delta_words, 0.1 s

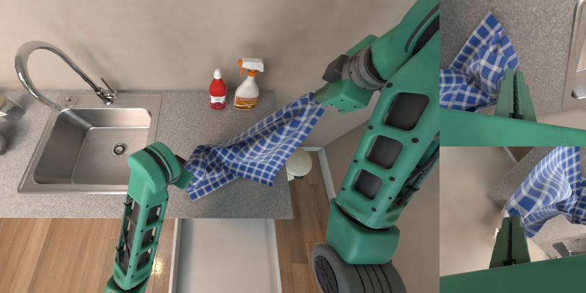R 236 324 254, 0 94 35, -44 31 -84, 3. L -131 547 111, -2 99 14, -86 -8 50, 3. Base. Head 0 69. Camera 846, 0 93 36, 100 0 0

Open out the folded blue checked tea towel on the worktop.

R right 2 up 14 away 10 tipaway 1 ccw 1 tipright 1 open 3 L left 32 up 34 away 23 tipaway 2 cw 6 tipleft 1 open 3 B500500500
